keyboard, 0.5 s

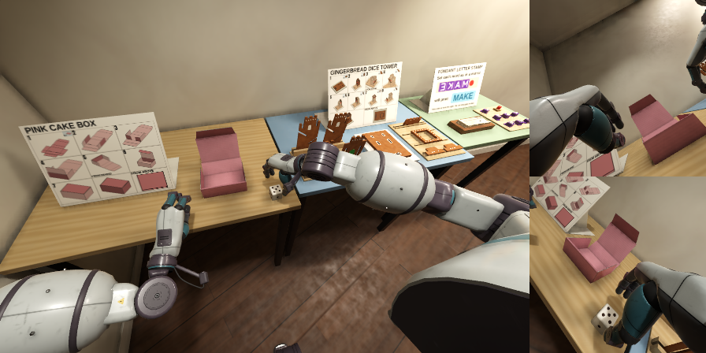R 45 563 453, -6 99 9, -58 -11 81, 76, tips 22 9 153, 30 105 155, 6 106 154. L -249 520 327, -9 50 86, 5 87 -50, 10, tips 21 -43 154, 30 -73 155, 6 -73 154. Base. Camera 642, 0 76 65, 100 0 0

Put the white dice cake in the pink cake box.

R> a5 f23 s2 e14 x1 thumb 0 1 0
